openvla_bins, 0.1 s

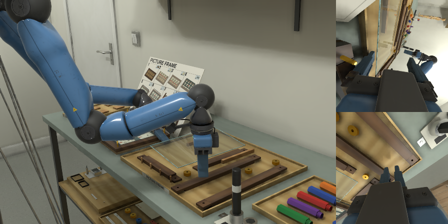R 102 171 1168, 5 95 31, -2 31 -95, 17. L -1 69 1531, 52 56 -64, 14 -80 -58, 94. Base. Camera 1470, -5 -95 -31

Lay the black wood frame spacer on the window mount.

128 128 128 128 128 128 46 129 129 127 128 128 128 255 128 128 128
